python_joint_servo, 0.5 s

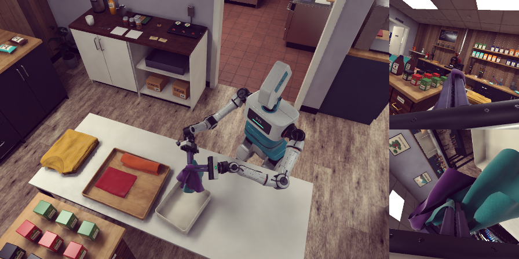R joints 56 9 -19 73 70 -59 92, 700 1 323, 54 82 -22, -61 20 -76, 2. L joints 71 28 -60 85 6 -21 86, 743 38 425, 86 -49 15, -51 -75 43, 4. Torso joints 357. Base. Camera 1179 700 1721, -38 -52 -77, -80 59 -1
right.servo_j([0.975, 0.159, -0.331, 1.282, 1.222, -1.034, 1.608])
right.gripper.move(0.002)
left.servo_j([1.244, 0.487, -1.051, 1.476, 0.097, -0.368, 1.503])
left.gripper.move(0.004)
torso.move(0.357)
base.move(0.000, 0.000, 0.000)

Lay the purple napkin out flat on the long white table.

right.servo_j([0.954, 0.181, -0.352, 1.296, 1.266, -0.976, 1.212])
right.gripper.move(0.001)
left.servo_j([1.245, 0.487, -1.051, 1.476, 0.099, -0.369, 1.503])
left.gripper.move(0.000)
